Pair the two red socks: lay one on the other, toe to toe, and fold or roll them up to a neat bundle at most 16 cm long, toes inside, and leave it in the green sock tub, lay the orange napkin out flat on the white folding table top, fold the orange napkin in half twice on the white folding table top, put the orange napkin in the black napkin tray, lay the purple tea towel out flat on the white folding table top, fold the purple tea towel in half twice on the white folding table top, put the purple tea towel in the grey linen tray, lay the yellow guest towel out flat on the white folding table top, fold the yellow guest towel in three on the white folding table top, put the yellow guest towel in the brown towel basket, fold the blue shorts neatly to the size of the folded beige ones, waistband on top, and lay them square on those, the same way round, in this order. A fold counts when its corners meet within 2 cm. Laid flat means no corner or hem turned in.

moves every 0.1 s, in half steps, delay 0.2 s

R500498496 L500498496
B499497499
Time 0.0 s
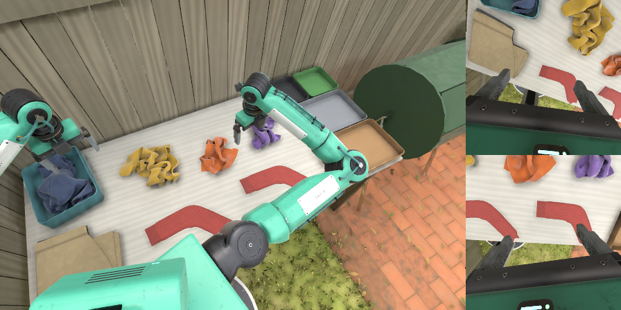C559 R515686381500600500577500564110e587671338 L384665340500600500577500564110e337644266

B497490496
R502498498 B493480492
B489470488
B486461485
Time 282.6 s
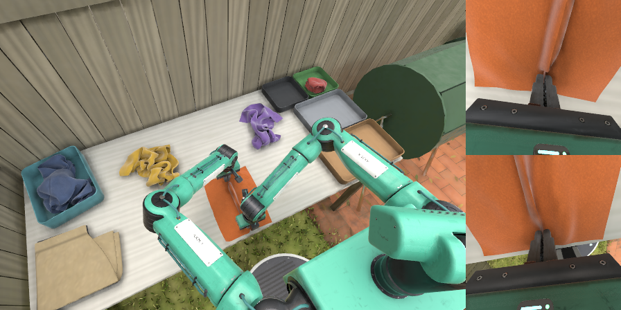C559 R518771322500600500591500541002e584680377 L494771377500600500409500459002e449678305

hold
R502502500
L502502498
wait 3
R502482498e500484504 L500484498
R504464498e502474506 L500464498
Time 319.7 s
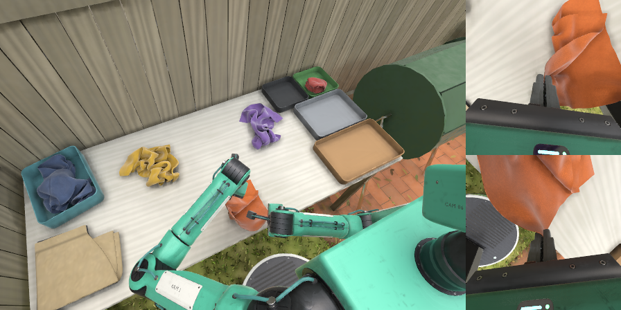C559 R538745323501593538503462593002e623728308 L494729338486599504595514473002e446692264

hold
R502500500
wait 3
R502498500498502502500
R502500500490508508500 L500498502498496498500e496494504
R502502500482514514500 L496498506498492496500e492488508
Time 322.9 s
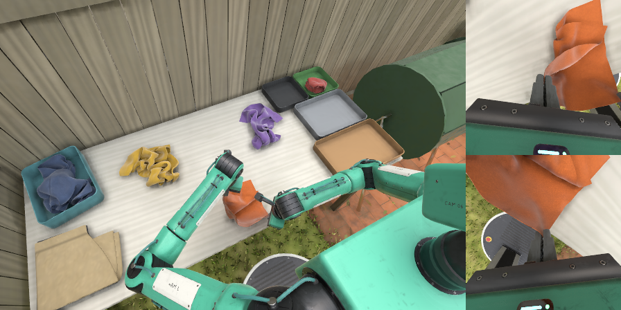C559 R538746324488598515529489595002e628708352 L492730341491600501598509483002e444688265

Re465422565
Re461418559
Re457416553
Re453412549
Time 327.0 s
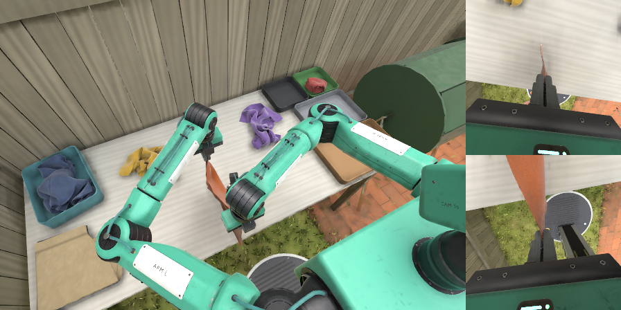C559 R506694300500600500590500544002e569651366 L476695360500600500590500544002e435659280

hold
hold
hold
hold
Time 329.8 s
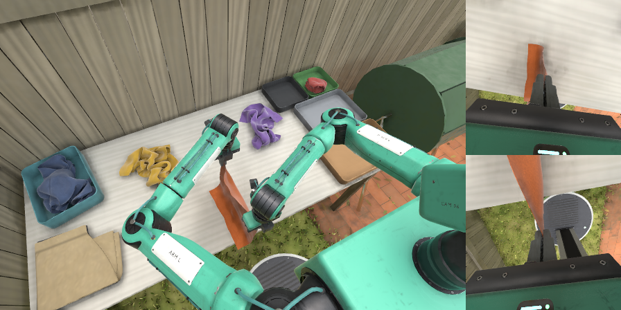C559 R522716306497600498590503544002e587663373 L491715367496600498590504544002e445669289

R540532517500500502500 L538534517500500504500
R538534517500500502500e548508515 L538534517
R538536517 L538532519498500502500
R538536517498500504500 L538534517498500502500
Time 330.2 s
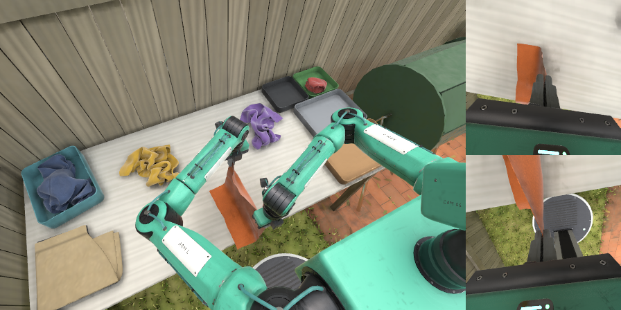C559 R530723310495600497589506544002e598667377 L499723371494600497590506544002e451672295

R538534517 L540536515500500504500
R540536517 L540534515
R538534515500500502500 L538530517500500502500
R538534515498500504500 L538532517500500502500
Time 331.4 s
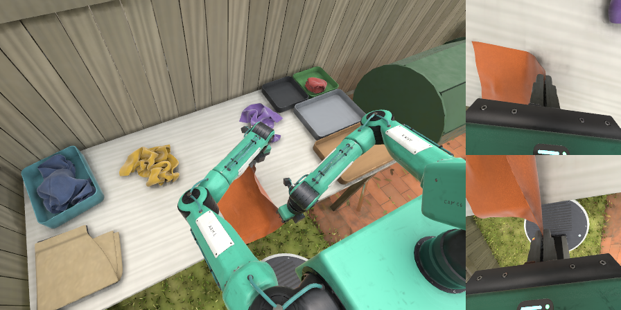C559 R553746321490599495589511544002e629674380 L522745383490599495589511543002e475681309

R532528515e542500497 L532530513500500502500
R532530513498502502500e542502497 L532528513
R532530513 L532526513
R534530513 L532528513
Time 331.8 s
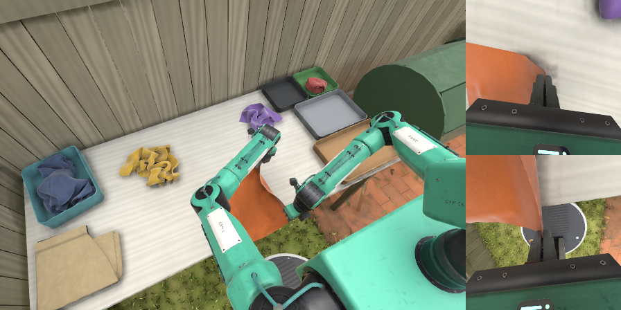C559 R560753324490599495589512544002e638674380 L529753386489599494589513543002e484683312

R534530515 L534530515500500502500
R534530515500500502500 L532530513
R532530515 L530528513
R528526513 L526524511
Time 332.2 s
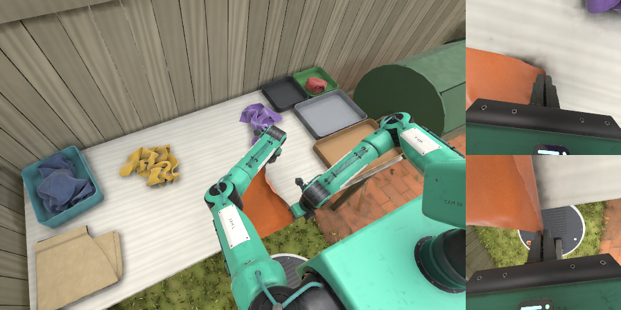C559 R567759328489599494589513543002e647675379 L536759389488599494589514543002e495685315

R526522511 L526522509
R526520511e520492498 L526518509
R524518509 L526516511
R514510506 L516508506
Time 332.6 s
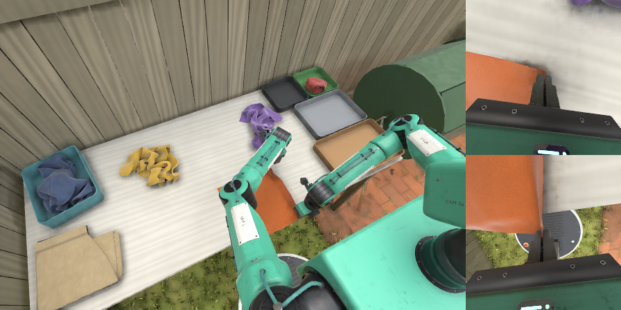C559 R573765331488599494589514543002e654675377 L543765392487599493589514543002e505685318

R506502500
hold
L498498496
hold
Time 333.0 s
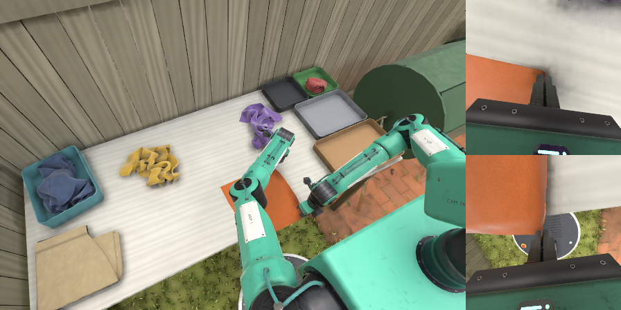C559 R577768333488599494589514543002e657674377 L546768394487599494589514543002e511685319

hold
R498498498
R496498496
hold
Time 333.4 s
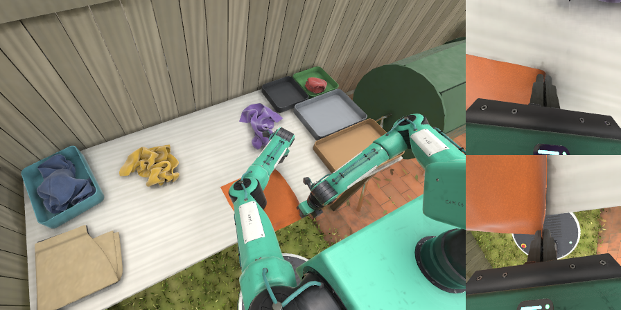C559 R577768333488599494589514543002e657674377 L546768394487599494589514543002e511685319

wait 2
R500498498
hold
R498492498 L496494496
R492476494502500498500 L490476494500498498500
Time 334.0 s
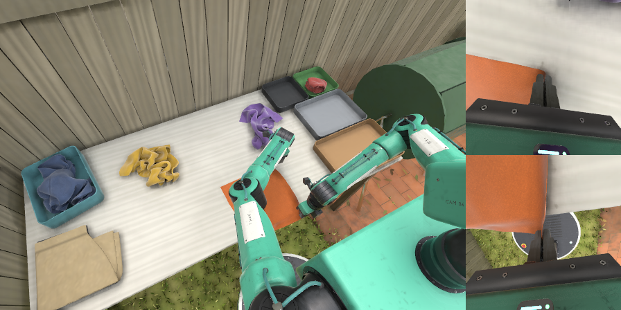C559 R577768333488599494589514543002e656674377 L546768394487599494589514543002e511685319

R486458492502500494500 L486456492502498494500e452490499
R482448490504500492500 L484446490504500494500
R480448490504500492500 L482448490504500494500
R480456486502500494500 L480456486502500492500
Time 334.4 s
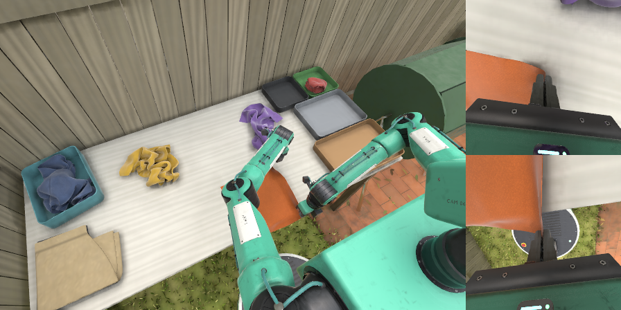C559 R575762332490599495589511544002e655673378 L544762393490599495589511544002e505684318

R476464485504500494500e456490513 L476462485502500492500
R472468483504500492500 L472468483502500494500
R470468483504500492500 L470468483502500494500
R470468483504500492500 L468468483504500492500
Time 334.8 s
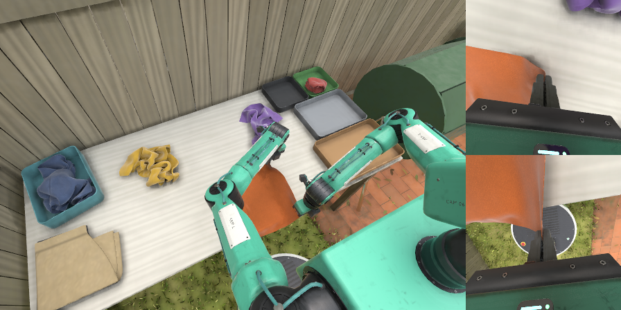C559 R570753329495600498590506544002e647671380 L540753391495600497590506544002e493683316

R468470481504500492500 L468468483504500492500
R462474479504500492500 L462474481504500492500
R458480479504500492500 L456480479504500492500
R454482477504500492500e426500496 L455484475504500492500e445498469
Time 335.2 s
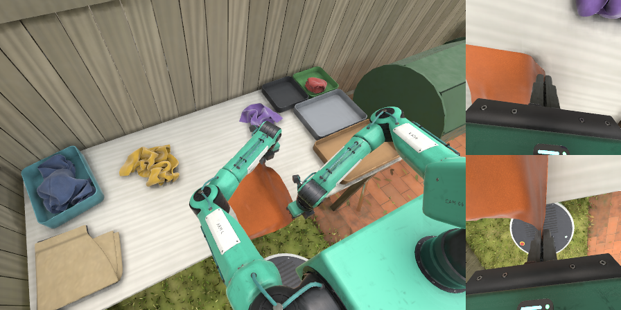C559 R563747326501600500590499544002e635671382 L533747388500600500590500544002e482683311

R453484475504500492500 L455484473502500490500
R455484475504500492500 L457484475502500490500
R457488475504500490500 L459488475504500492500
R458498477504500492500 L460498477504500492500
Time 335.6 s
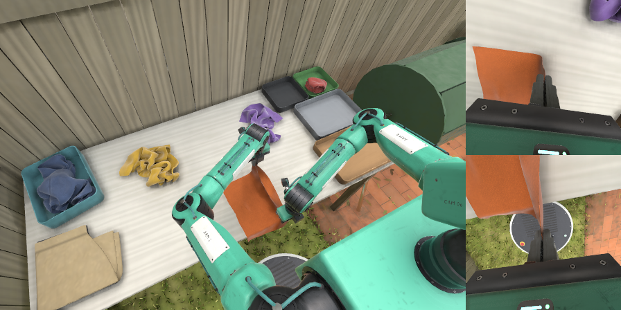C559 R554743321507600503590493544002e620672381 L523743383507600503590493544002e471683304

R460508477504500492500 L460508479504500492500
R462514479504500492500 L460514481504500492500
R462514481504500492500e442506477 L460514481504500492500
R464514481504500492500 L462512479504500492500
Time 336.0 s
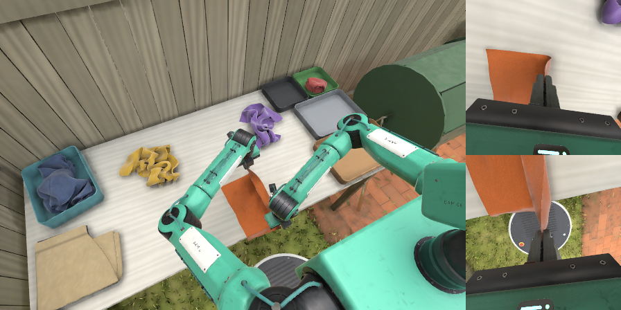C559 R545744317513599506589485543002e606674376 L515744379512599506589486543002e462684296

R464516481504500492500 L464514477504500490500
R468520481504500492500 L468522479504500490500
R474524483504500492500 L472526485504498492500
R476526485504500492500 L476526487504498492500
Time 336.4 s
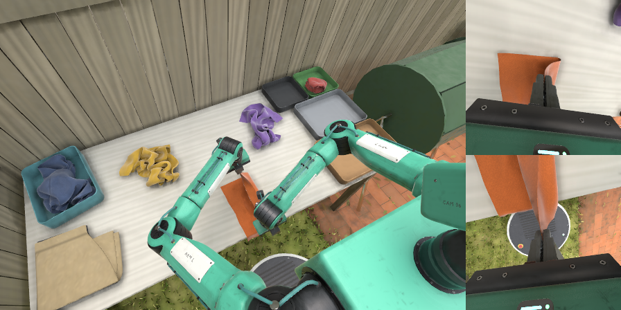C559 R537747313519598509588479543002e594676371 L506747374519598509588479543002e456686287

R476528487504500492500 L476526487504500492500
R476526485504498492500 L476526485504500492500e489504476
R478522486504498494500 L478524488504500492500
R486512492 L488514492
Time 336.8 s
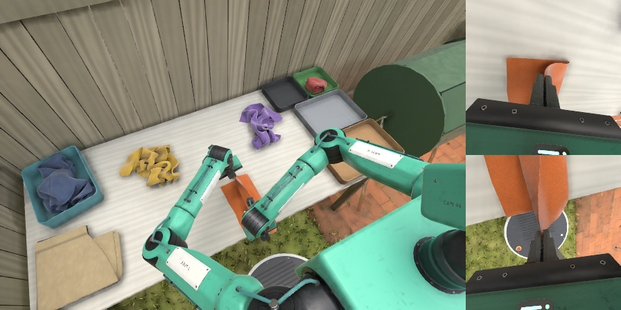C559 R531753310526596512586472542002e585679364 L501753372525596512586472542002e453689280

R498504498502500500500
hold
hold
hold
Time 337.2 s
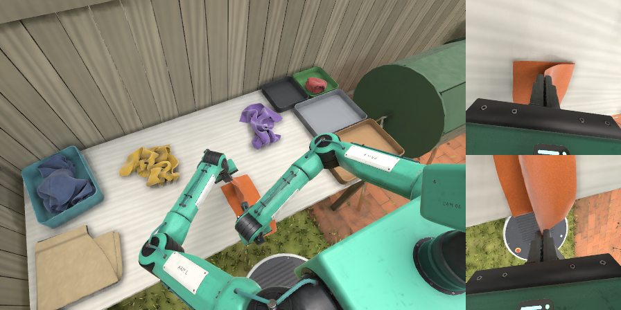C559 R528756309528595514585469542002e581681360 L498756370528595513585469542002e451689277

hold
hold
L502498500
hold
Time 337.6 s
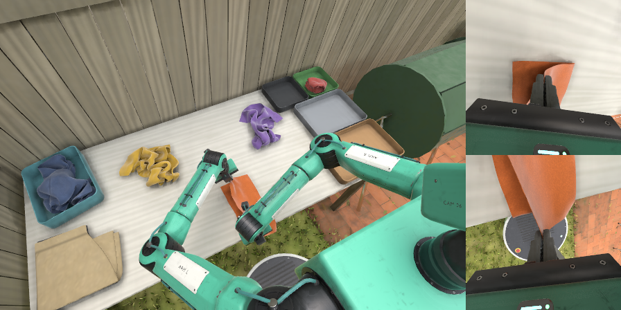C559 R528756309528595514585469542002e581681360 L498756370528595513585469542002e451689277

hold
hold
R500510498502500496500 L496508498502500496500
R496520496504500492500 L490520496504500494500
R492526494504500492500 L486526492504500492500
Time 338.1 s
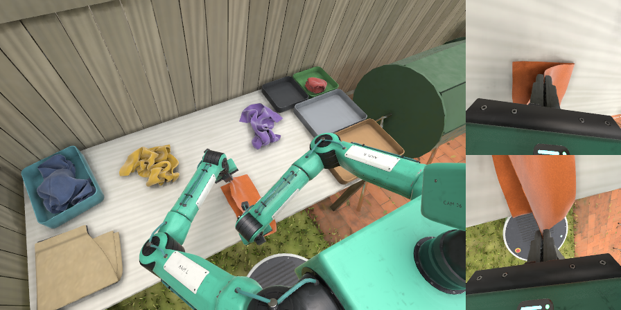C559 R528756309528595514585469542002e581681360 L498756371528595513585469542002e451689277

R490526494504500492500 L488526494506500490500
R492524496504500492500 L488524494506500492500
R494522496504500492500 L488522494504500492500
R496520496504500492500 L490520496504500492500
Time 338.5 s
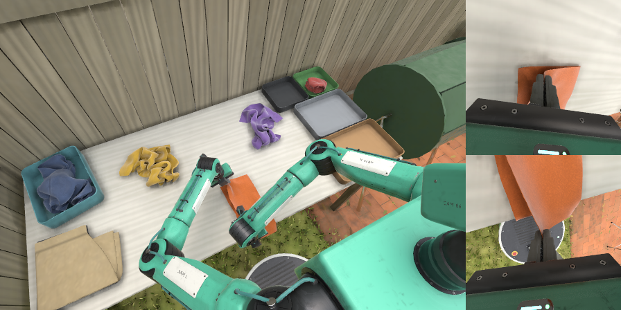C559 R526762308534592517583462541002e577683355 L495762369534593516583462541002e451692273

R498518496504500492500e478502478 L494518496504500492500
R498516496504500492500 L496514496504498492500
R498514496504500494500 L496514494504498492500
R500508498502500496500 L498508496
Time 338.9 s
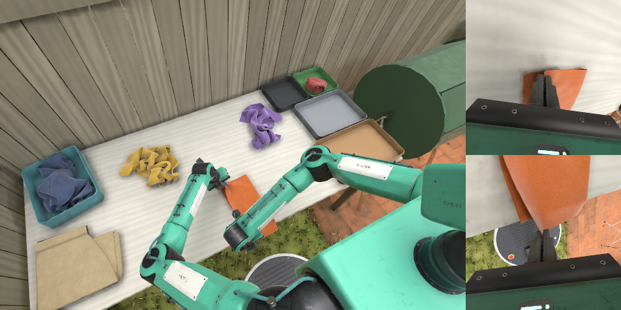C559 R525767307540590519580456540002e573685350 L493767369539590519581456539002e451694270

hold
hold
hold
hold
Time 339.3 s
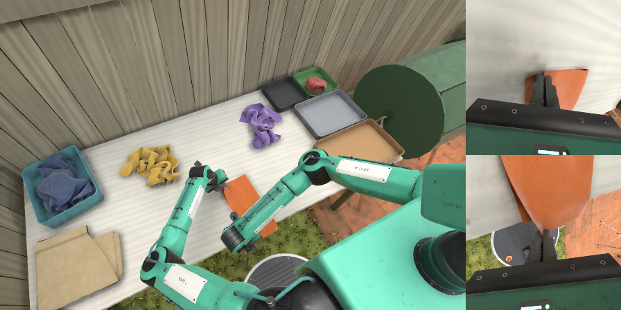C559 R524768307542588520579453539002e571685347 L492768368542588521579453539002e452695269

hold
L504498500
L504498500500502500500
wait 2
R502498498502500500514 L502496498500500500514
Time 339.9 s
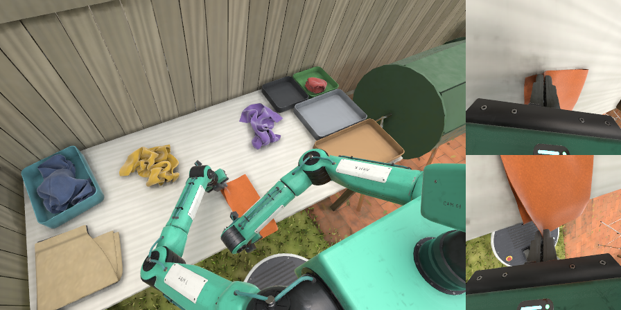C559 R524768307542588520579453539002e571685347 L492768368542588520579453539002e452695269

R500496498502500500510 L500494498500500500510
R500496498500500500500 L500494498
R500494498500500500503 L500494498500500500505
L500494498
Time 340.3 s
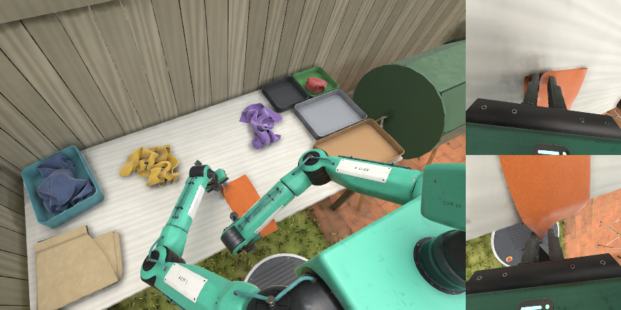C559 R524768307542588521579453539015e571685346 L492768368542588520580453539013e452695269

R500494498500500500507 L498494498
R498494496498500502500 L496494496500500504500
R492494494498500506500 L492492494498500506500
R490494494498500508500 L490492492498500506500
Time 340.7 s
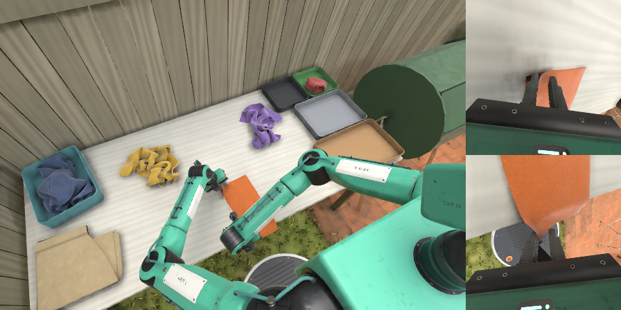C559 R524767307542588521579453539019e570685346 L491767368542588520579453539018e451695268

R490492494496500508500 L490492492496500506503
R492492494496500506500 L490494492496500508500
R492492494498500506503 L490492494498500508500
R490492494498500506500 L490492492498500506500
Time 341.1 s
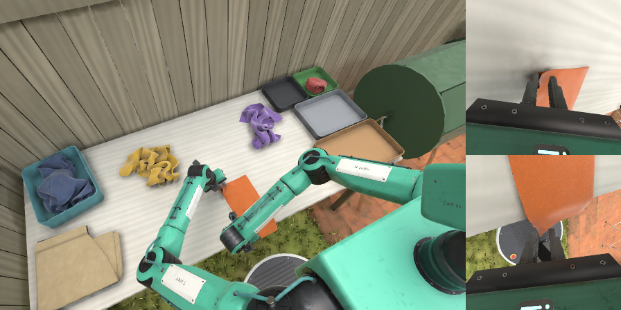C559 R521766305538590519581457540019e571685347 L489766367539590518581457540021e450693268

R490490494496500508505 L490490492496500506505
R492480494494500512500 L494478496494500512500
R496468496494500514505 L498466498494500516505
R500460498492500516500 L500458498492500516500
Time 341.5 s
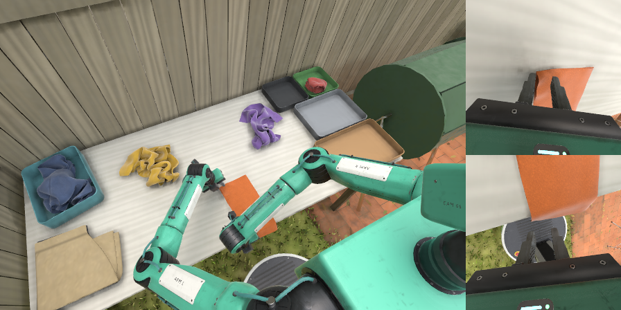C559 R519765304534593517583462541027e571684348 L486765365534593516583462540026e448692268

R500458498492500518504e521482536 L498458496492500516505e489474524
R500460496492500518500e521482534 L498456496492500518500
R496462496492500516500 L498458496492500518500
R500476498 L500474498
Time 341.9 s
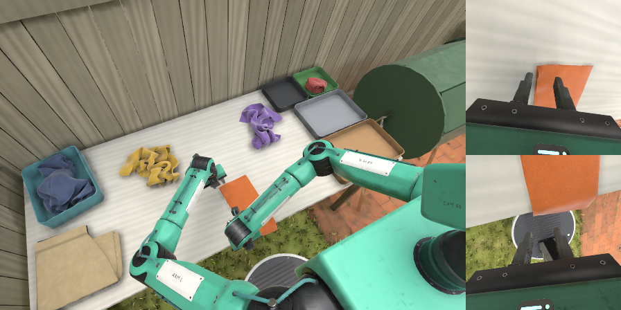C559 R518757304523597512587474543036e575681354 L485757365523597511587474542036e446687271

R502490498498500504500 L502490498
hold
hold
R516498508500488500505 L508496482500514506504
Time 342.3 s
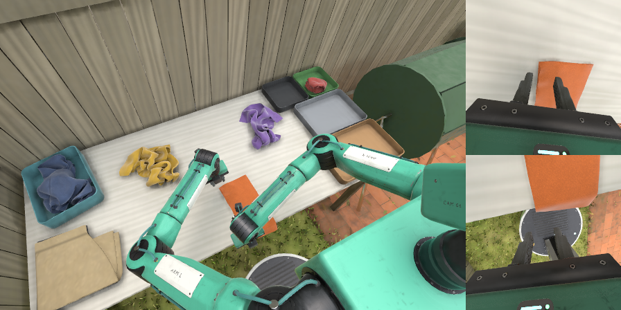C559 R518752303516598508588482544036e578680358 L485752364516598508589483543036e445684274

R532496517500474500503 L517492466500528510500
R540496521500466500500 L519488460500532512500
R540496521498466500500 L517490460500532512500
R536496521498466502500 L517492460498534510500
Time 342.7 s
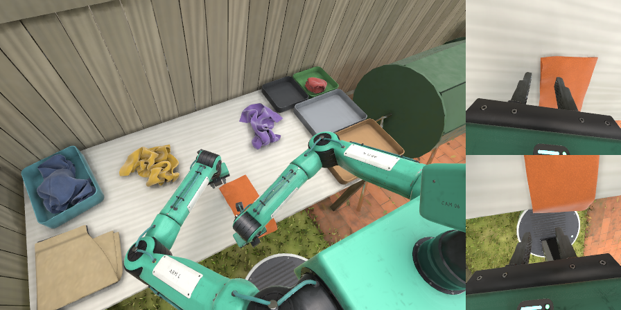C559 R520752305515599509584483552039e580678361 L486751361513599506593486534040e444683273

R534496519500468502500 L517490460498534510500
R536498517500466500500e519474526 L517488460500534512504
R536498517498466500504 L519490458500532512500
R538498517498468500500 L519490458500532510500
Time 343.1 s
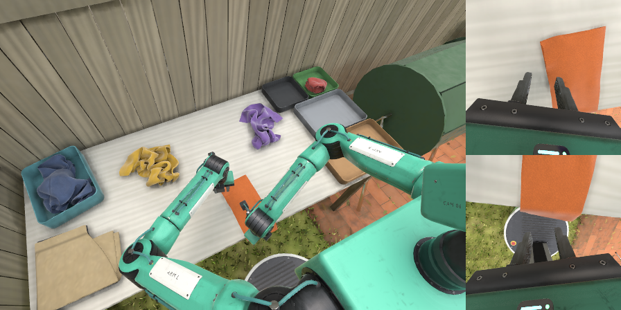C559 R528751310511599511568484571039e586675367 L489750353506600503599494510040e441681270

R538498519500468500500 L519490460498532510500
R538496519500468500500 L517488462500532512500
R538496519498466502500 L517490460500534512500
R538496517498466502500 L515490460500534512500e492486500
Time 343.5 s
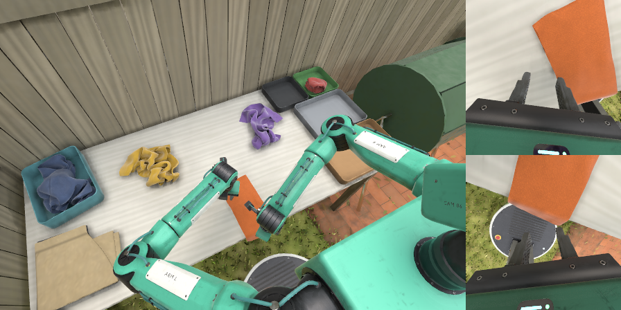C559 R535751314508599513549485586043e590670372 L493748344498600503599502486044e439679268

R536498517500468500503 L517492462500532512505e492486500
R526500515508470502500 L521500460506530512500
R516504508516472504500e486482502 L523508460512528512500
R510504504520472504500e474484495 L525512459516528514500
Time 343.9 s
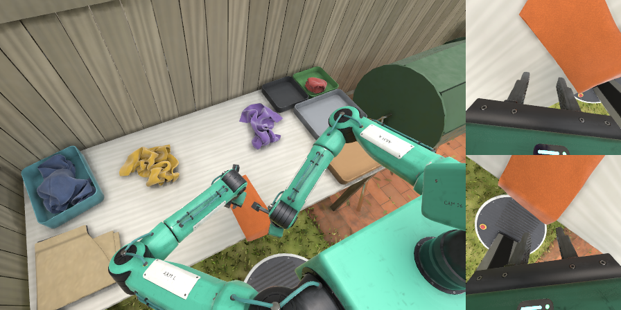C559 R543751318504599514526486595046e596665377 L496746336490599505592511462049e438677267

R508504506522472504500e474488493 L523512460518528514500
R508504508520474506500e478490494 L525512461518526512500
R508504508520474506503 L527512461518526512500
R510504508520472504500 L529512461518528514500
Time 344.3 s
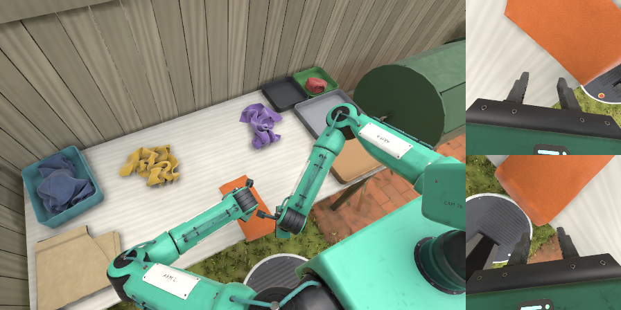C559 R545752319496596527506473596046e592662376 L500748328483597518580524446049e437678263

R510504506520472504503 L527508463518528514504
R508504504520472506500e492508492 L529508463518526514500
R508502504520474506500e508524494 L529508463518526512500
R510504504520474506500e518530496 L531510463518528512500
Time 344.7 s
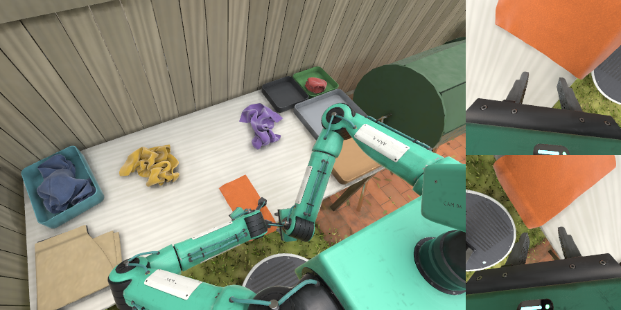C559 R546753321486591539488460591050e588660375 L506751320479591535565540435053e437681259

R512504506522472506500e520530498 L531510461518528514500
R510504506522472506505e520528498 L531510463518526514500
R508506502520476506504e520532494 L531510465518524514500
R506516494524486509500e514554478 L525518473522516514500
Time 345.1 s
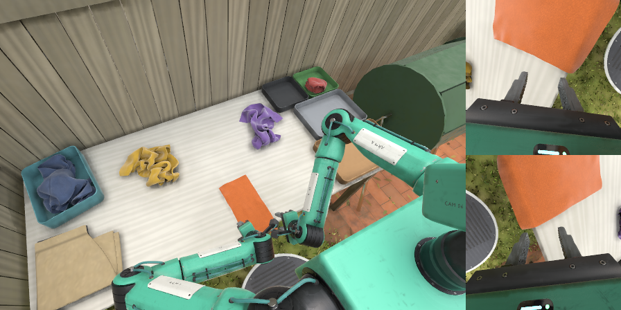C559 R548754323473584548473446580050e590666374 L511753312479584551546554430053e439685254

R504528484530496511500e509580460 L520528480526504517505
R504534478532500515500e507590448 L518534484530498517500
R507534476532502515500e511590442 L520536486532498517500
R506532478532502515500e515582442 L520536486532500517500
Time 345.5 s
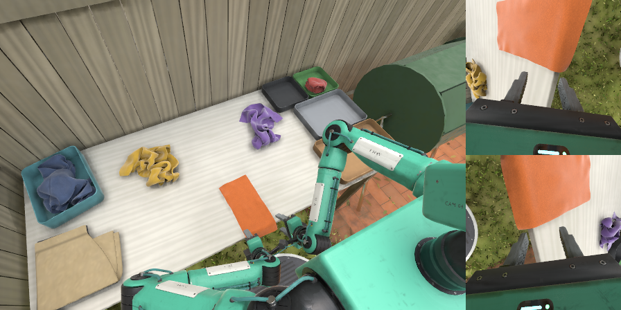C559 R549758322462572558468431565054e593677369 L516757306476572565532569435058e443691252

R506534480530500515505e517572442 L518534486528500515500
R502534490520500510500e525554459 L510532494518500510500
R498534500510500504500e533540475 L504532504510500504503
R496534508506500502497e536532483 L500534508506500502500
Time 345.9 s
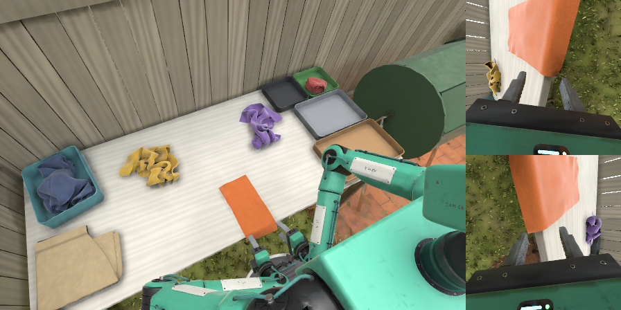C559 R549765317456553573477415547055e596695357 L520765303469552579523585453058e452702250

R494534508504500502500e536528485 L500532508504500502495
R498520504e522518490 L500518504
R502506500500500502507
hold
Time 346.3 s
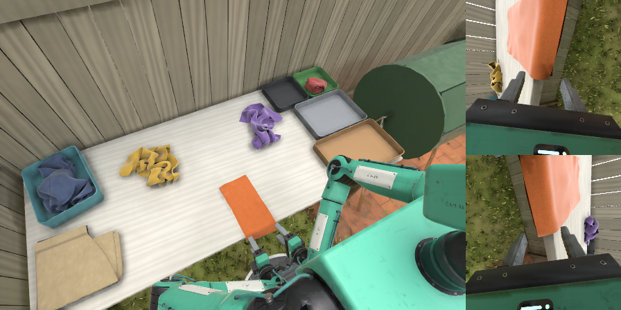C559 R548773318455547576479412542059e603703352 L520772304467547582520588458056e456705251

R502500500500500500500
hold
hold
hold
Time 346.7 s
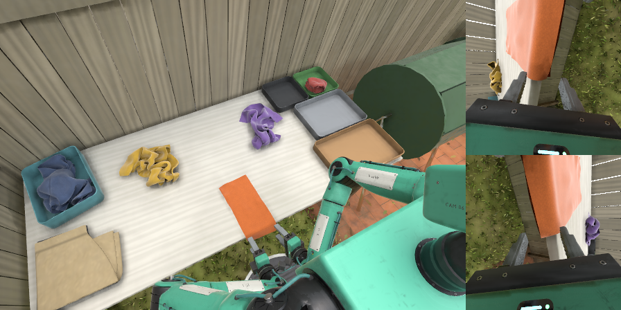C559 R548774318455547576480412542056e604704352 L520773305467547582520588458056e456706251

R494504512e514502502 L494508512
R487510524e528506505 L487514526
R489508524e530506505 L489510526
R496500518e524504505 L494500518
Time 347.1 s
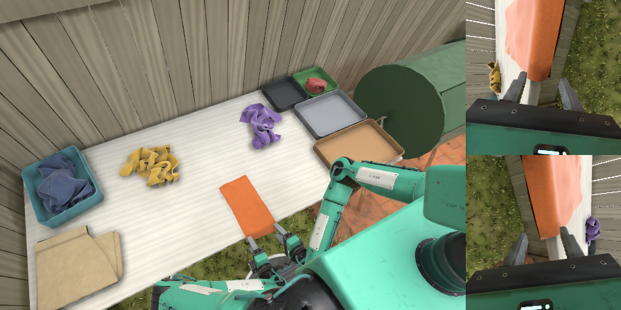C559 R547774320455547576479412542056e605704352 L519775306467546582520589458056e456705251

R496496512e518502504 L496496512
R494494510e518502504 L496494512
R496488506e518500504 L498488508
R500480502e518500504 L500480504
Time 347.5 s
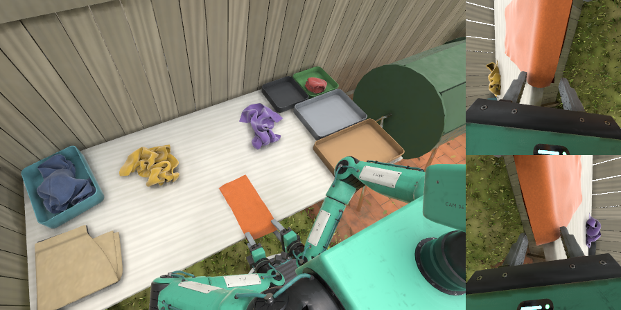C559 R545775324455547576479412542056e611705353 L517775310467547582520588458056e456704253

R506476494e520504502 L504476494
R508478488e520508498 L508478488
R506478486e518508496 L508480486
R506478488500500500494e518506496 L506478488500500500494
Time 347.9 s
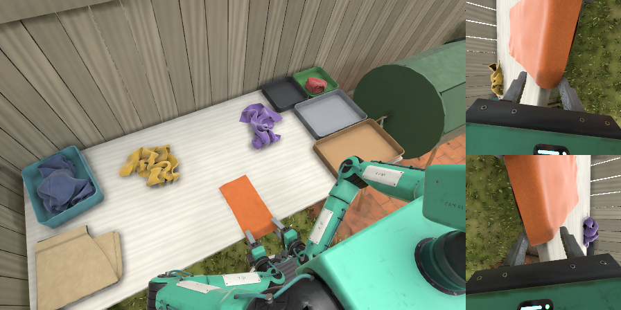C559 R545771324455547576479412542056e615706353 L517771311467547582520588458056e454703253

R504478492e518504496 L504478492
R502480496502500500488e518504496 L504480494500500500489
R502480498e518504498 L502480498
R502480502500500502497e518502500 L500480502502500500497
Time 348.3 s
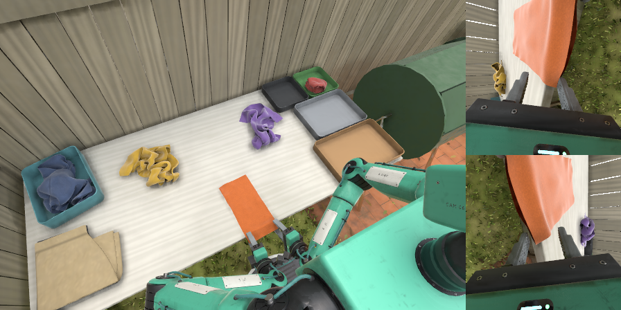C559 R546767322455547576479412542044e619707352 L518767309467547582521588458044e453702252

R500490504e518504500 L498488504
R498500506500500500497e518506494 L498498506500500502496
R498504506e518508492 L498504506
R498504506500500500496e516508492 L500504506500500500497
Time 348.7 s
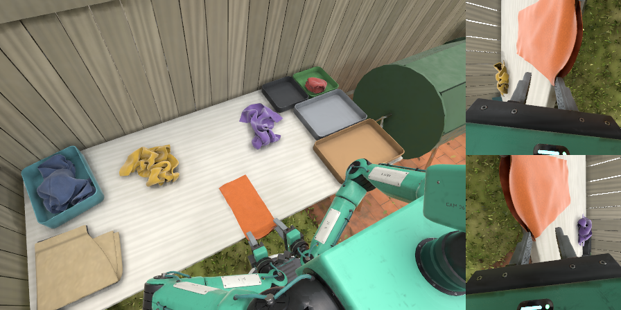C559 R546764323455547576480412542038e622708352 L518764309467547582521588458037e452701252

R500506506e516508492 L500506506
R500504506e516506494 L498504506
R500502502e510502496
hold
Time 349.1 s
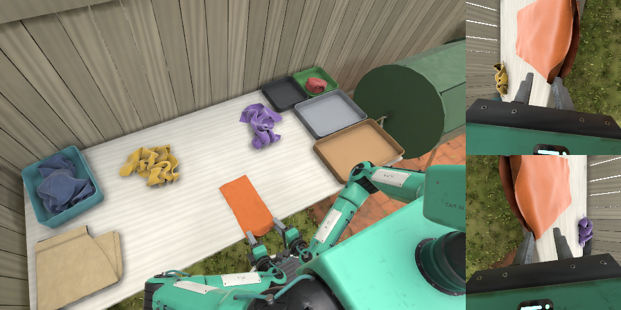C559 R545765324455547576479412542034e626710350 L517766311467547582520588458034e452701253

hold
L502500498
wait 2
R502500498500500500503 L502498498500500500503
R504502492e508506492 L504500492
